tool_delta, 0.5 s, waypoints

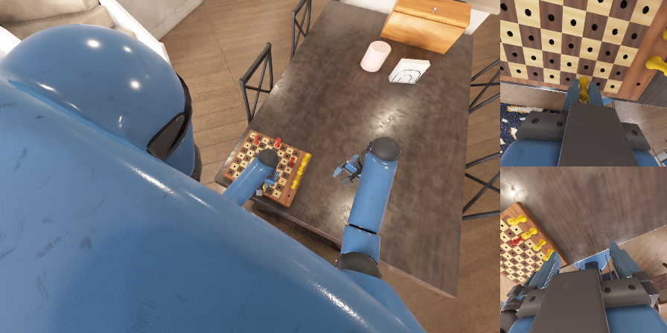R 356 706 291, 0 100 0, 72 0 -69, 94. L 60 853 344, 0 100 0, 89 0 -46, 19. Camera 911, 0 89 45, 100 0 0

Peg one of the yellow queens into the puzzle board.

R501500500 L500500496500500500481
